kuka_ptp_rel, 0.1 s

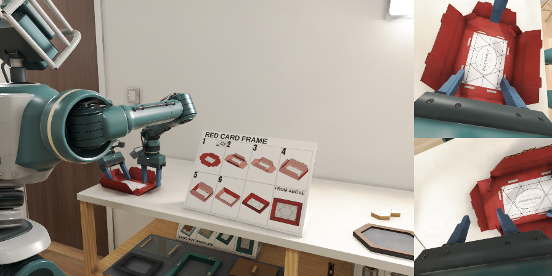R joints 95 16 -118 83 -80 63 -117, 490 -53 840, 0 4 -100, -1 100 4, 60. L joints 71 43 -92 88 -76 53 -55, 486 116 817, 1 -54 -84, -100 -1 0, 80. Torso joints 376. Base. Camera -461 -854 1287, 85 48 -21, 50 -87 1

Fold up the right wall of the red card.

R: PTP_REL {A1 -0.08, A2 -0.03, A3 0.00, A4 0.05, A5 -0.12, A6 -0.04, A7 -0.33}
L: GRIP(80.0)
